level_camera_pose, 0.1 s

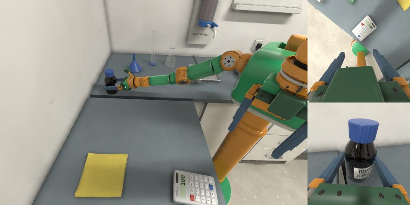R -234 504 720, -93 29 24, 25 3 97, 79. L 231 255 188, 0 100 0, -71 0 70, 80. Camera 1416, 4 66 75, 100 -6 0
R442626430407529524525503597079 L558564297500600500429500570080

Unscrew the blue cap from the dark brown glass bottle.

R441626430407529524525503597039
